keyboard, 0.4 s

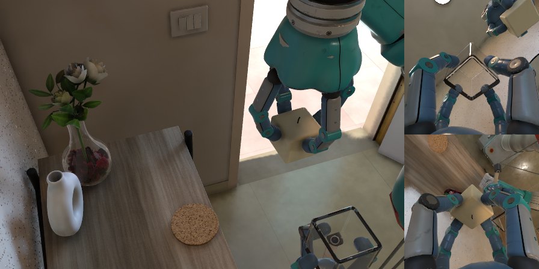R 99 318 314, 0 100 0, 36 0 -93, 38, tips 0 -25 123, 26 0 122, 0 26 123, -25 0 123. L 143 420 218, 0 -100 0, -32 0 95, 47, tips 0 31 123, 31 0 123, 0 -30 123, -30 0 123. Camera 774, 0 73 69, 100 0 0

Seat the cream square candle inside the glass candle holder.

R> d35 r4 s77 e1 x15 L> x15
